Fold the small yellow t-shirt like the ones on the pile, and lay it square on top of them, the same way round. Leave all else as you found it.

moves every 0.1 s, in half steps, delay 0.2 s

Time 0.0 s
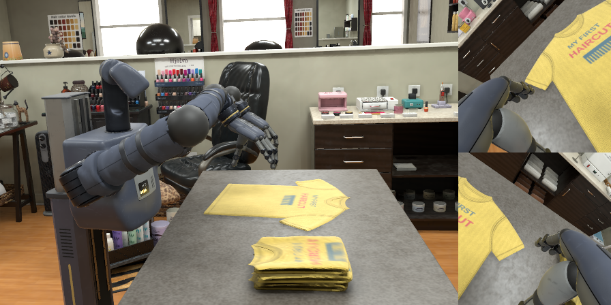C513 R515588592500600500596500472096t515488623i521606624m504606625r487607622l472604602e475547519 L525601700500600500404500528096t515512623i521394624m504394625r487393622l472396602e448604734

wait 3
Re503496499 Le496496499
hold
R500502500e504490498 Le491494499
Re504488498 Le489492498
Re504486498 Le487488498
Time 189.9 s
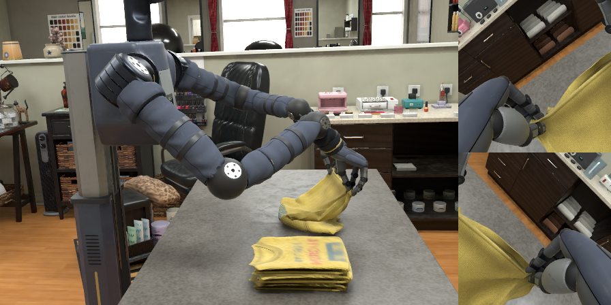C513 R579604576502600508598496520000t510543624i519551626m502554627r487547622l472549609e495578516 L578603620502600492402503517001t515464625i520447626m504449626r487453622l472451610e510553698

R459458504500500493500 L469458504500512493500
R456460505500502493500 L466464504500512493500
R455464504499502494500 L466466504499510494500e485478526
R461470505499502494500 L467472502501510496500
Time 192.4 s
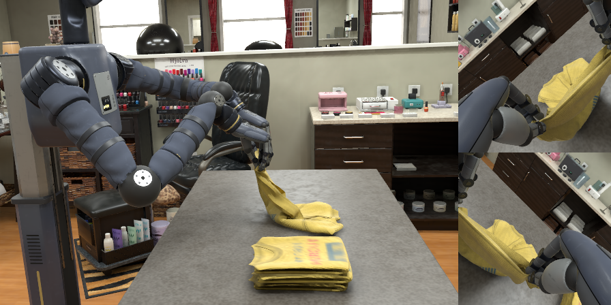C513 R514587583511599508598488518000t510543624i519550626m502554627r487547622l472549609e443580517 L517587627510599490407512534000t516463625i520447626m504449626r487453622l472451610e456546714

B478500500
B491500500
hold
hold
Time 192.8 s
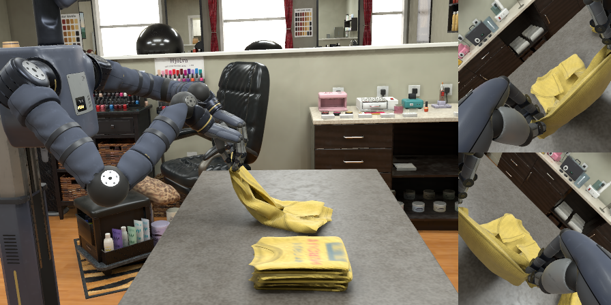C513 R498587585511599508598488518000t510543624i519550626m502554628r487547622l472549609e427580519 L501587629510599490407513534000t516463625i520447626m504449626r487453622l472451610e441546716

hold
hold
hold
hold
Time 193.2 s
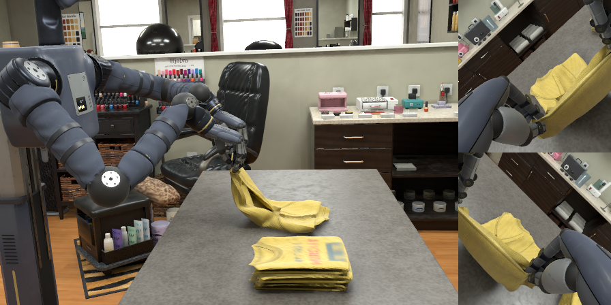C513 R499587585510599508598488518000t510543624i519550626m502554628r487547622l472549609e427580519 L502588629509599490407512534000t516463625i520447626m504449626r487453622l472451610e440546716

hold
hold
hold
hold
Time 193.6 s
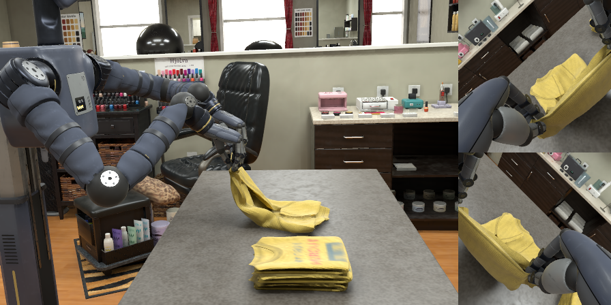C513 R499587585511599508598488518000t510543624i519550626m502554628r487547622l472549609e427580519 L502587629509599490407512534000t516463625i520447626m504449626r487453622l472451610e441546716

R489508502499500497500 L489508502499500497500
R478520505 L481518504501502496500
R470526506501502496500 L474524507501502496500
R468526505500502493500 L471526507499502494500
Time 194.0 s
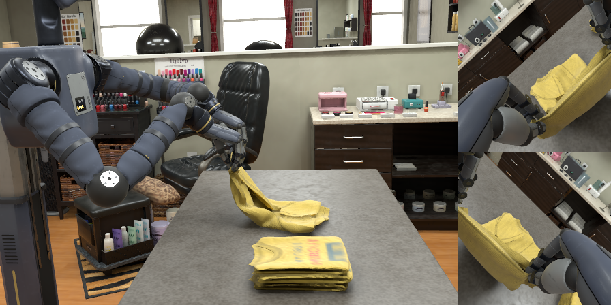C513 R498588585511599508598487518000t510543624i519550626m502554628r487547622l472549609e426580519 L501588629510599490407513534000t516463625i520447626m504449626r487453622l472451610e440546716

R465528506500502493500 L467530507499502494500
R462532506500502493500 L466532509500502493500
R461534505498502492500 L466534509500502493500
R460536507497500493500 L465536510498502492500
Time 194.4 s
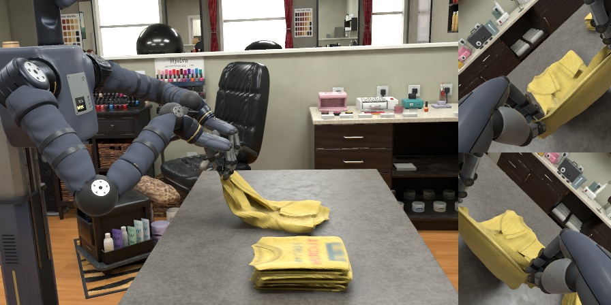C513 R492593586516598508597483517000t510543624i519550625m502554628r487547622l472549609e420585517 L495593631514599490408517535000t516463625i520447626m504449626r487453622l472451610e435548719

R458540509500502493500 L465540510498502492500
R458542509500502493500 L465542510500502493500
R461544508498502492500 L463544509500502493500
R462542506498502492500 L463544509498500492500
